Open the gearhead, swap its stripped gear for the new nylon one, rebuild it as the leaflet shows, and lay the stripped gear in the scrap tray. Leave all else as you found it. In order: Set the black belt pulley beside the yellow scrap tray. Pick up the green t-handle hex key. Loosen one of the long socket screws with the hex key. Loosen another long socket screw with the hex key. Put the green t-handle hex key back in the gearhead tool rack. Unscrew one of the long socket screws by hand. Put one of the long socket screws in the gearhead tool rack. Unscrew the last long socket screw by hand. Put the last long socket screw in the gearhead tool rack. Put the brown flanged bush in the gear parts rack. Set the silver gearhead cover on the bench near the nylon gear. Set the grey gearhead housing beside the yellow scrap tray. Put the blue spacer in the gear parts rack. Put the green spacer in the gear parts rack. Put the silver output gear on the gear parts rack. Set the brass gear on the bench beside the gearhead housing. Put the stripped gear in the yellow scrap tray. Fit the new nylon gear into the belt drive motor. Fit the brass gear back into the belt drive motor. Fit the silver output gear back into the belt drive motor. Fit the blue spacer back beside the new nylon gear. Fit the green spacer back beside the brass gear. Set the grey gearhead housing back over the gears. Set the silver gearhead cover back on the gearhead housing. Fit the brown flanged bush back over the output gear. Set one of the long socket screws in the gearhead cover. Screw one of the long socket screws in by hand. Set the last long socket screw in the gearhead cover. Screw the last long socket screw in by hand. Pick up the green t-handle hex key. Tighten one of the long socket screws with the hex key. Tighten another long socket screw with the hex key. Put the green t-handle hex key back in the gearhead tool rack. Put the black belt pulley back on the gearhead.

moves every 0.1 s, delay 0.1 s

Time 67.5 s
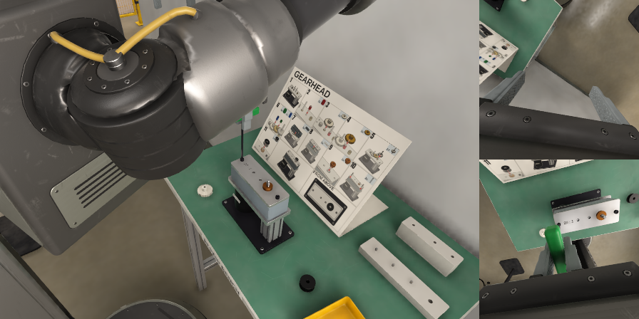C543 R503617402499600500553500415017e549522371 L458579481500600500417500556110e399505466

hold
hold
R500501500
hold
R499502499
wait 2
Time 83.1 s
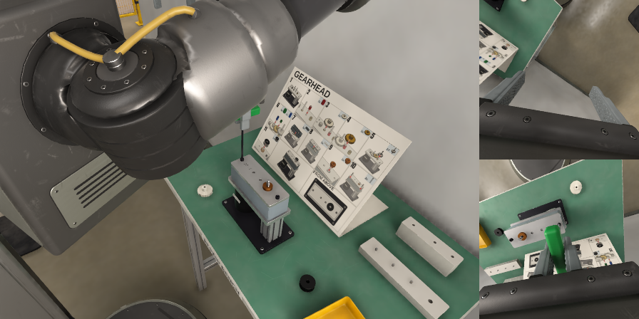C543 R503617402499600499453501588017e548521372 L458579481500600500417500556110e399505466

R501498499500497500500
R501498500499503500500
R500498500499504499500
R500497499500503499500
R500497499
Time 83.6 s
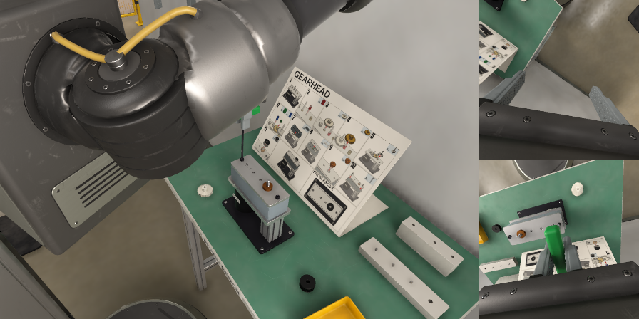C543 R503617402499600499450501587017e549521371 L458579481500600500417500556110e399505466

R500497499
R500497500
hold
hold
hold
hold
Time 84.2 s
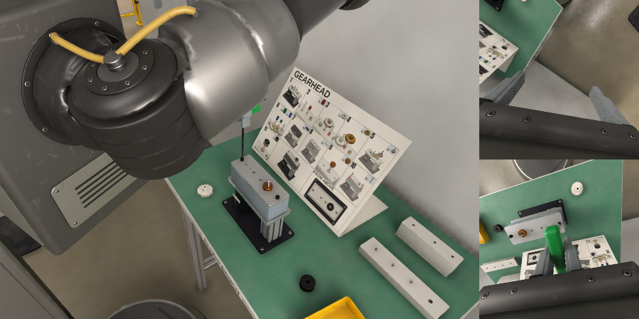C543 R503615402499600499451501587017e549520371 L458579481500600500417500556110e399505466

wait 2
R500500499501500500500
R500500499501507500500
R500500499501524500500
R500499500500540500500
R500499500500548500500
